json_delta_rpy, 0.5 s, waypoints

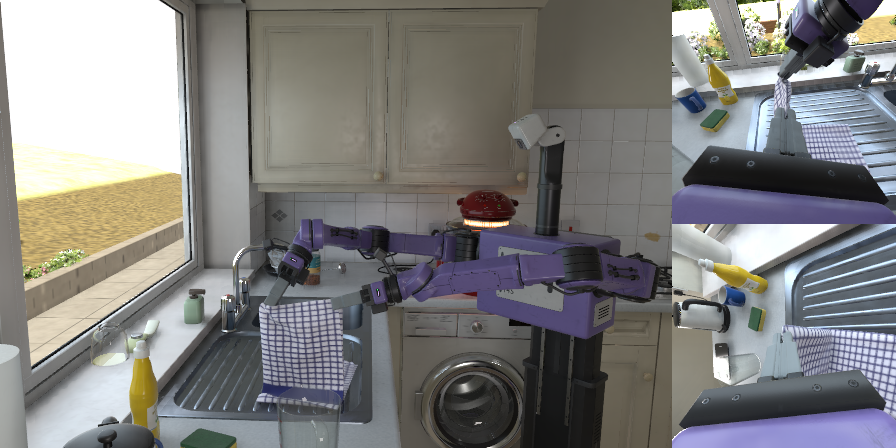R 747 -335 234, 68 7 -73, -49 -70 -52, 2. L 644 -208 241, 64 -71 -29, -77 -59 -25, 3. Camera 1502 753 634, -66 -74 -15, -75 66 0

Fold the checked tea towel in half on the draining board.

{"right": {"position": {"x": -69.2, "y": -62.3, "z": -58.5}, "rotation": {"roll": 7.4, "pitch": 14.0, "yaw": 14.9}}, "left": {"position": {"x": -72.3, "y": -56.7, "z": -65.9}, "rotation": {"roll": 14.4, "pitch": -6.4, "yaw": -11.2}, "grip": 0.01}}
